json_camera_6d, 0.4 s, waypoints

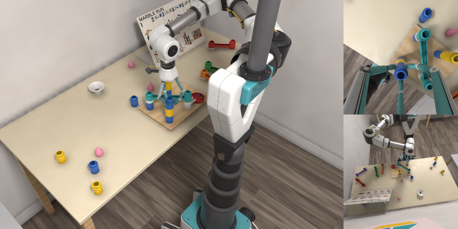R -12 -56 1425, 2 70 71, 60 -58 55, 34, tips 0 -21 199, 20 12 199, -22 13 200. Base. Camera 1873, 0 -70 -71
{"arm": {"position": [-0.012, -0.056, 1.425], "rotation": [-0.796, -0.423, 0.433, 0.605, -0.576, 0.550], "gripper": 0.034, "thumb": [0.000, -0.021, 0.199], "index": [0.020, 0.012, 0.199], "middle": [-0.022, 0.013, 0.200]}, "base": [0.000, 0.000, 0.000]}

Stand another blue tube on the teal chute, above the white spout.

{"arm": {"position": [-0.022, -0.091, 1.399], "rotation": [-0.804, -0.415, 0.426, 0.595, -0.581, 0.556], "gripper": 0.054, "thumb": [0.000, -0.034, 0.200], "index": [0.029, 0.017, 0.200], "middle": [-0.030, 0.018, 0.200]}, "base": [0.000, 0.000, 0.000]}
